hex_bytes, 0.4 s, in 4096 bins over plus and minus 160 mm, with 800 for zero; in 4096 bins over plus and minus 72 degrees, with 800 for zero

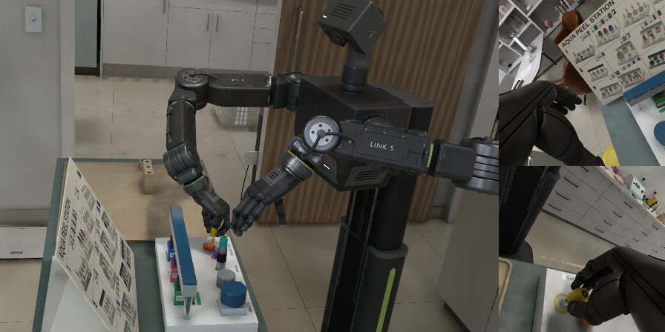R -5 760 1353, 0 100 1, 95 0 -32, 12, tips 12 27 104, 20 50 104, 5 52 105, -8 36 47, -18 35 43. L 79 547 1017, 0 100 0, 91 0 41, 81, tips 13 10 103, 18 -89 104, 3 -90 105, -11 -90 102, -24 -88 86. Base. Camera 836, 4 39 92, 99 -11 0

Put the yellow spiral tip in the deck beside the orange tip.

8107F280F800800800FFF800800800800800800800800800800800800800800800800800800800800800000800800800800800800800800800800800800800800800800800800
